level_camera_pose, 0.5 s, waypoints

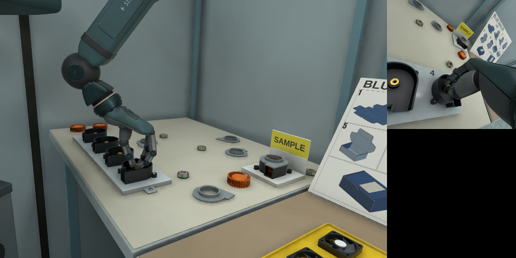R -120 242 615, 1 100 0, 100 -1 8, 2, tips 15 37 124, 24 53 125, 6 55 125. Base. Camera 286, 1 24 97, 100 -5 0
R470560404501600500600499508002t500500500i500500500m500500500 B500500500

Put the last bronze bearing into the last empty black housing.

R469560403501600500600499507000t501507498i499497499m500497499
